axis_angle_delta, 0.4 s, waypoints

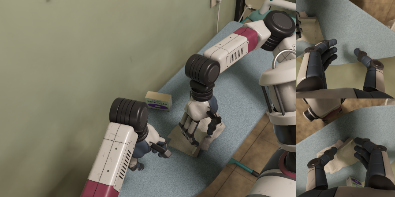R 491 -25 972, -13 19 -97, 42 90 12, 44, tips 0 -32 145, 23 30 147, 0 30 147, -23 31 147. L 556 150 1006, 0 -11 -99, 0 99 -11, 44, tips 0 32 145, 23 -30 147, 0 -30 147, -23 -30 147. Camera 191 434 1796, 49 -43 -76, -75 -65 -11

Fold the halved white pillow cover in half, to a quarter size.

right position: -0.9 1.4 -2.0; rotation: 0.08 0.09 0.99 23.5; gripper: 4.5; thumb: 0.0 0.0 0.0; index: 0.0 0.0 0.0; middle: 0.0 0.0 0.0; ring: 0.0 0.0 0.0
left position: 0.0 0.0 0.0; gripper: 4.4; thumb: 0.0 0.0 0.0; index: 0.0 0.0 0.0; middle: 0.0 0.0 0.0; ring: 0.0 0.0 0.0
